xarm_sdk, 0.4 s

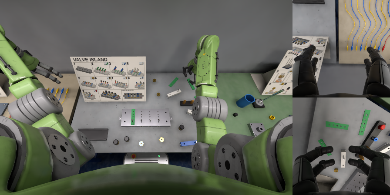R 566 -279 127, 0 0 -100, -90 -43 0, 34, tips 18 -25 130, 18 25 130, -18 25 131, -18 -24 131. L 467 515 258, 0 0 -100, 0 100 0, 126, tips 18 74 147, 18 -74 147, -18 -74 147, -18 74 147. Base. Head 0 62. Camera 99 2 752, 47 0 -88, 0 -100 0
right.set_servo_cartesian([565.8, -278.6, 126.8, 179.9, 0.0, -64.4])
right.set_gripper_position(228)
right.move_thumb(18.4, -25.3, 130.5)
right.move_index(18.4, 24.6, 130.3)
right.move_middle(-18.4, 24.9, 130.6)
right.move_ring(-18.4, -24.4, 130.6)
left.set_servo_cartesian([467.0, 515.4, 258.0, 180.0, -0.1, 179.9])
left.set_gripper_position(850)
left.move_thumb(18.4, 74.0, 146.6)
left.move_index(18.4, -74.1, 146.5)
left.move_middle(-18.4, -74.1, 146.5)
left.move_ring(-18.4, 74.1, 146.5)
base.move(0.0, 0.0, 0.0)
head.move(0.0, 62.0)

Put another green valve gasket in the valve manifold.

right.set_servo_cartesian([580.2, -311.3, 112.4, 180.0, -0.3, -16.8])
right.set_gripper_position(226)
right.move_thumb(18.4, -24.4, 130.4)
right.move_index(18.4, 24.7, 130.2)
right.move_middle(-18.4, 25.2, 130.5)
right.move_ring(-18.4, -24.5, 130.5)
left.set_servo_cartesian([465.2, 515.0, 258.9, 180.0, -0.1, 180.0])
base.move(0.3, 0.0, 0.0)
head.move(0.0, 61.9)
